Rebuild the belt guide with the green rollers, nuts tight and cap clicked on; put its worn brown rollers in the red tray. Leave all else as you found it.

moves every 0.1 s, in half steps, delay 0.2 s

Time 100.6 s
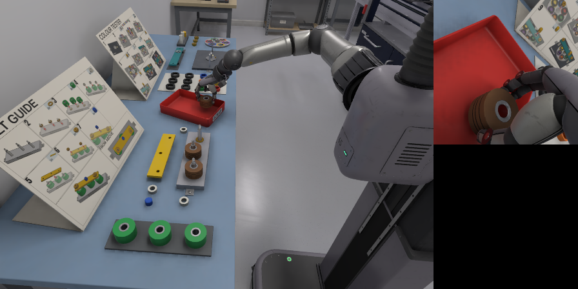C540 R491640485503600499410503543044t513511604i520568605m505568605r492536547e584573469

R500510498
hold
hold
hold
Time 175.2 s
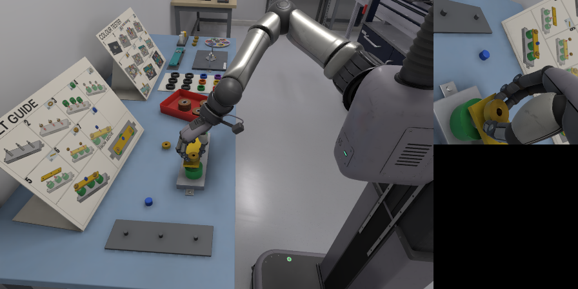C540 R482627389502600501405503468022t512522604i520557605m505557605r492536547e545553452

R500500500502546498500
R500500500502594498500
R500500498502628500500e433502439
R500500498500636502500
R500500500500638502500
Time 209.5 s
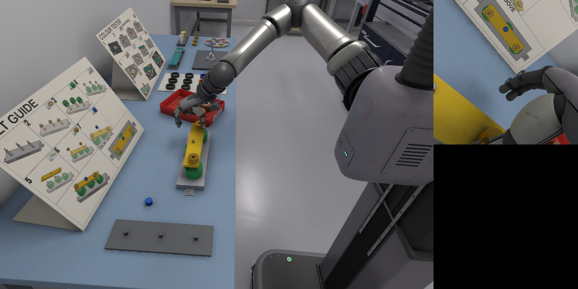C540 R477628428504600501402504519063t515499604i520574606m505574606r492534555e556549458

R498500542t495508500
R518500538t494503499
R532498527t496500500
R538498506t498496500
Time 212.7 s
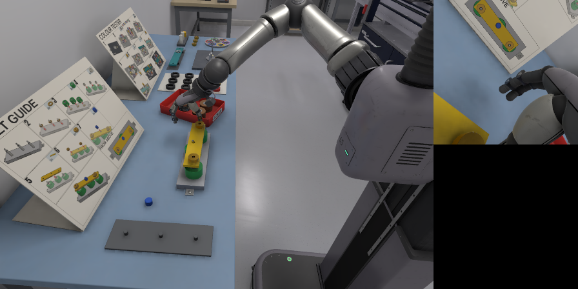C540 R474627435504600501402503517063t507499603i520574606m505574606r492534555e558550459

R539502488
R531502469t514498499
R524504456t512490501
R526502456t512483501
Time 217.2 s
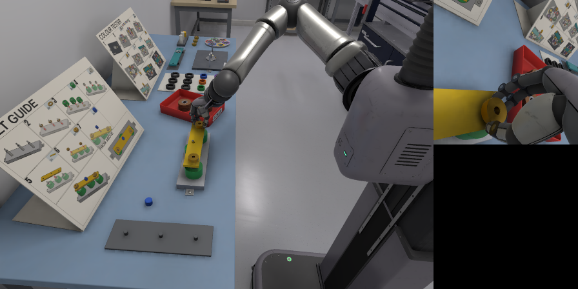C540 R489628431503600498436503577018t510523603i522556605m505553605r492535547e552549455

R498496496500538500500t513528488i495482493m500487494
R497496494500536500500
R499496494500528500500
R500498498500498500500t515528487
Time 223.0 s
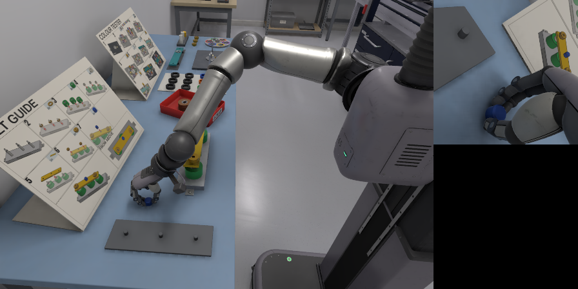C540 R453646366503600501400503492013t513525604i520551605m505551605r492534554e519563416

R530432543500506500500i498489496m500489495r500500498
R544428566500508500500t500512496i499493497m500492496r500500498e541446574
R556432584500510500500t501515495i499492497m500491496r500500498e554450590
R563442596500510500500t501517494i499491497m500490496r500500498e565458597
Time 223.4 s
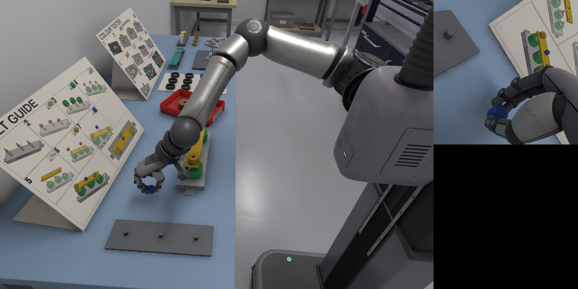C540 R458636373503600501400503495011t513527604i520550605m505551605r492534551e523554424

R567452603500512498500t501520493m500489496r500500498e573464595
R566460607500512498500r500500498e581476594
R564466607500512498500t501520493i498491497m500488495r500501498
R563474598500510498500m500487494
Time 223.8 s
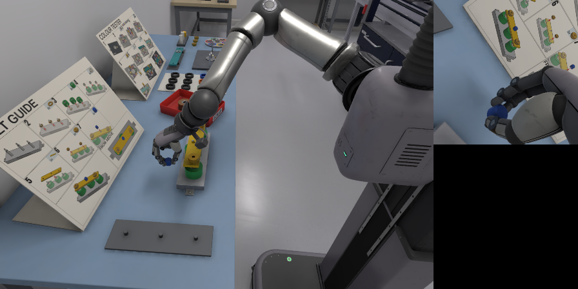C540 R469627391502600500400502502010t513527604i521549605m505552606r492534549e536548441

R558482586502510498500
R546494565502508498500
R534502545502506500500t501520492r499501499
R518504524t501517494i498493497m499488495
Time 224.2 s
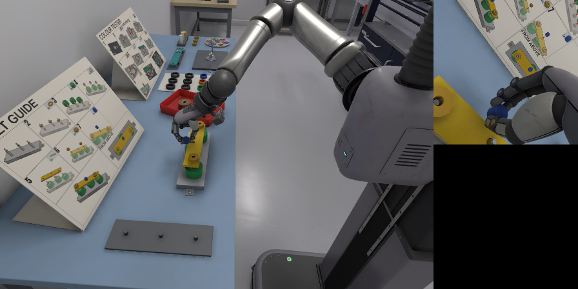C540 R479623407503600500400503508010t513527604i520549605m506552606r492535547e550548453

R509502509t500513496i498494498m499490496
hold
hold
Rt501515495
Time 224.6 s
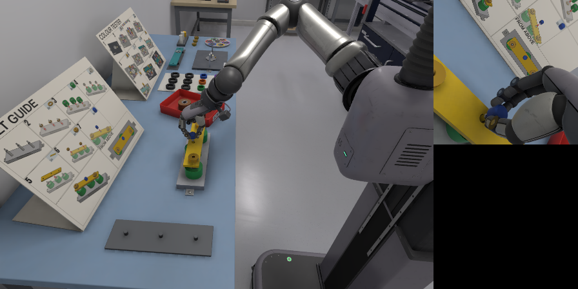C540 R481624410503600500400502509011t513526604i520549605m505551606r491536547e553549456

hold
hold
hold
R500500498
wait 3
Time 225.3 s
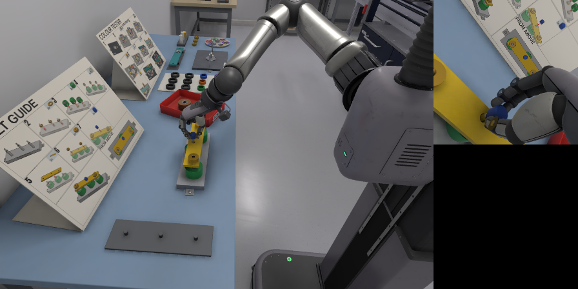C540 R481624410503600501400503509011t513526604i520549605m505551606r491536547e553549456

R501502494
R501506492500500498500
R499512492
R498516496
R500516498
R502512498
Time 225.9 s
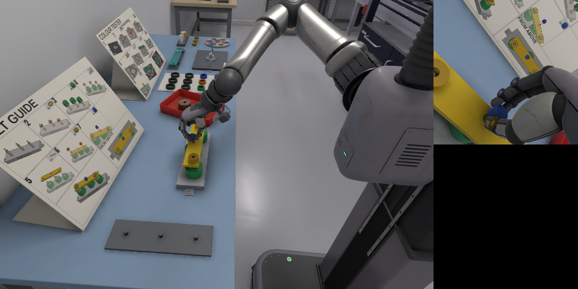C540 R481626409504600501400503509011t513526604i520549605m505551606r491536547e551549455

R502510498
R502510498t500514495
R502510498
R502512496t500516495m500490495
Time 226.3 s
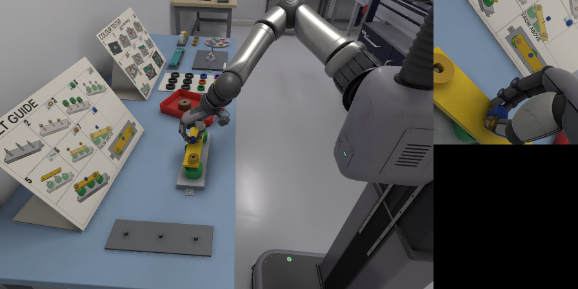C540 R481628410504600501400503509011t513526604i520549605m505551606r491536547e551550455

R500512496t501518494i499493498m500489495
R500514496t501519493i499492497m500488494
Rt502521492m499487494
hold
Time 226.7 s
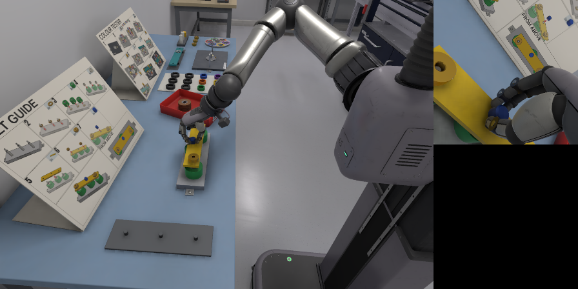C540 R481629410503600501400503509010t512526604i520547605m505551605r491536547e550550455

Rt502520492
hold
hold
R502506498t501510497i499498499m501493497
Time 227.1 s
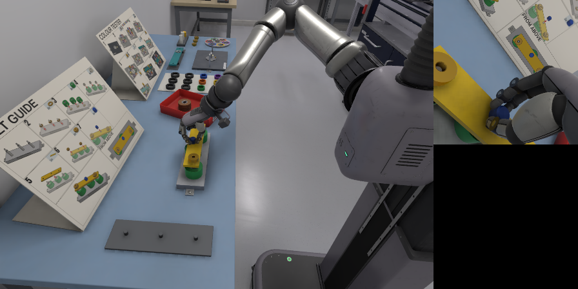C540 R481629409503600501400503509009t512527604i520546604m504551605r491536547e550550455

R502502498t500500501i500501500m500500501
R502500498t500499500i500502500m500501500
R500496498t500498500i500502500m499503500
R502478496t500497500i500503500m500504500e510498505
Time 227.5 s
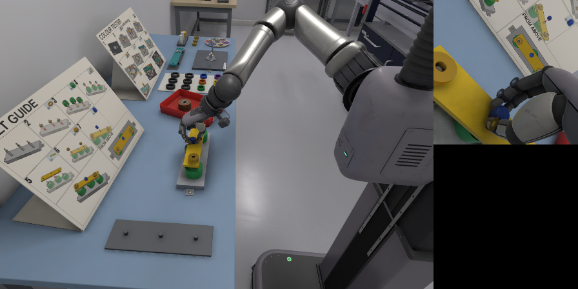C540 R481629409503600501400503509012t512525604i520548604m504552605r491536547e550550455

R502452496t500500499i500499500m500499500
R510424497t500492500i500511500m500507500r500499502
R522410496t501484500i500520501m501515500r500499504
R531404495t501476501i500528501m501524500r501499504
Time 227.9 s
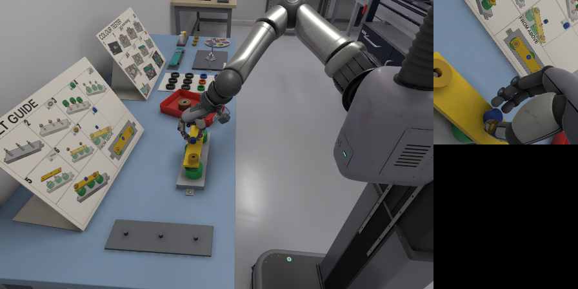C540 R482622409503600500400503509017t512523604i520550605m503555605r491536547e553548456

R531404495t501480500i500522500m501520500r501499505
R529412495m501512500r500499505
R524426496t500495500i500505500m501505500r500499504
R516454498
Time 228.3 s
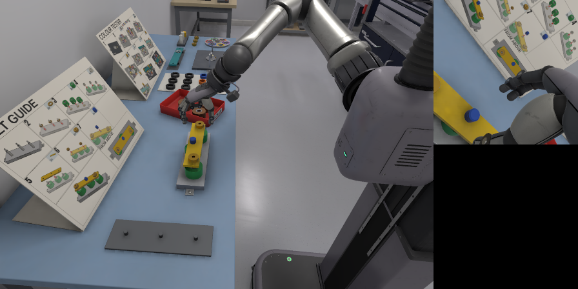C540 R487604409503600500400503509068t513499604i520579605m505580605r492534554e562543458

Rr500500501
R502494498i499500500
hold
hold
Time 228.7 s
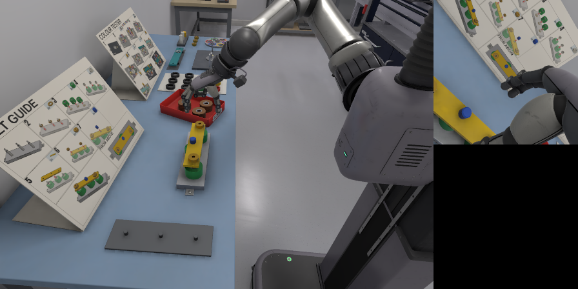C540 R489600409504600500400503509070t512498605i520580606m505581606r492534555e565542458

hold
hold
hold
hold
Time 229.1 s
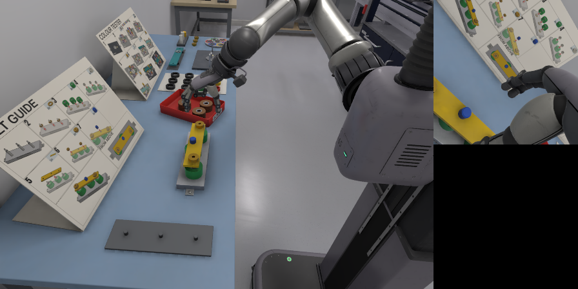C540 R489600409504600501400503509070t512498605i520580606m505581606r491534555e565542458

hold
hold
hold
hold
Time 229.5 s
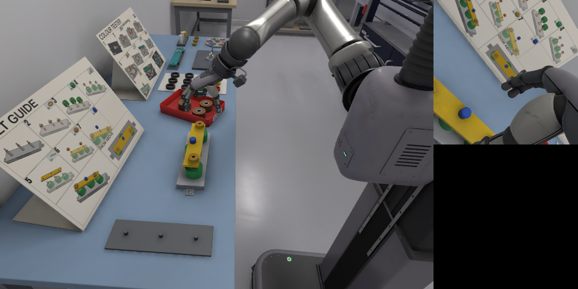C540 R489600409504600501400503509070t512498605i520580606m505581606r491534555e565542458

done
